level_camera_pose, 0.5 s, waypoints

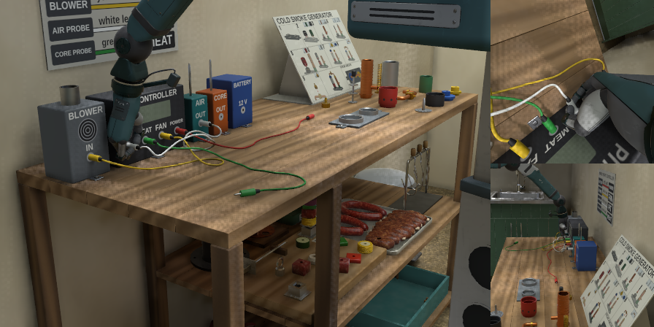R -248 355 1233, 4 77 64, -42 59 -69, 1, tips 19 35 106, 18 57 108, 6 45 62. Base. Camera 1192, -1 30 95, 100 2 0
R438589558504577564458559431001t500500500i500500500m500500500 B500500500

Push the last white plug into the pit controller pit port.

R436588559503577564457559431000t501509496i502491495m500500499
